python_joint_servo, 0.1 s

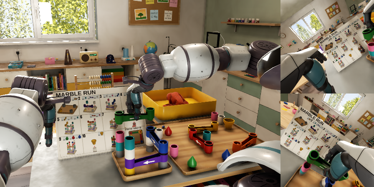R joints 148 18 -100 95 73 -83 89, 803 95 198, 0 1 -100, 99 -17 0, 19, tips 21 39 152, 34 78 154, 9 79 154. L joints 116 74 -62 101 81 -60 12, 807 445 205, 20 -6 -98, -94 26 -21, 119, tips 22 14 152, 30 -130 154, 6 -130 154. Torso joints 272. Camera -97 578 604, 83 -47 -29, -49 -87 1
right.servo_j([2.585, 0.310, -1.749, 1.664, 1.271, -1.441, 1.553])
right.gripper.move(0.019)
right.move_thumb(0.021, 0.039, 0.152)
right.move_index(0.034, 0.078, 0.154)
right.move_middle(0.009, 0.079, 0.154)
left.servo_j([2.017, 1.285, -1.083, 1.755, 1.409, -1.039, 0.211])
left.gripper.move(0.119)
left.move_thumb(0.022, 0.014, 0.152)
left.move_index(0.030, -0.130, 0.154)
left.move_middle(0.006, -0.130, 0.154)
torso.move(0.272)

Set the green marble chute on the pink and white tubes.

right.servo_j([2.569, 0.313, -1.755, 1.682, 1.252, -1.436, 1.572])
right.gripper.move(0.004)
right.move_thumb(0.023, 0.064, 0.143)
right.move_index(0.032, 0.066, 0.150)
right.move_middle(0.008, 0.066, 0.149)
